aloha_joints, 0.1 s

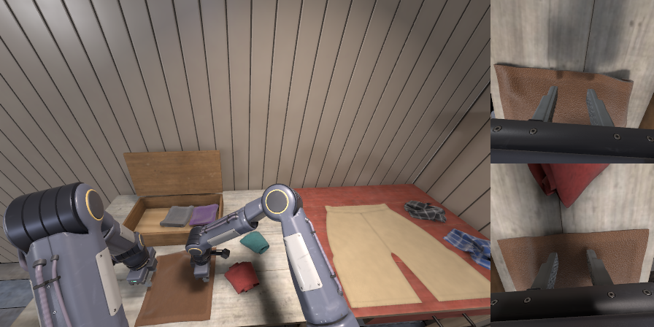R joints -22 70 31 91 -59 55 -5, 376 126 58, -1 0 -100, -100 0 1, 41. L joints -1 37 -33 115 2 23 -117, 377 347 58, 0 0 -100, 100 0 0, 41. Torso joints 563. Base. Camera 62 -5 795, 83 -6 -56, -8 -100 0
[-0.020, 0.647, -0.572, 2.016, 0.043, 0.407, -2.035, 0.37, -0.379, 1.228, 0.532, 1.592, -1.023, 0.963, -0.079, 0.37, 0.563, 0.000, 0.000, 0.000]

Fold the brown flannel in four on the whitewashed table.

[0.035, 0.705, -0.530, 2.006, 0.053, 0.350, -2.053, 0.37, -0.380, 1.266, 0.504, 1.595, -1.066, 0.913, -0.050, 0.37, 0.563, 0.000, 0.000, 0.000]
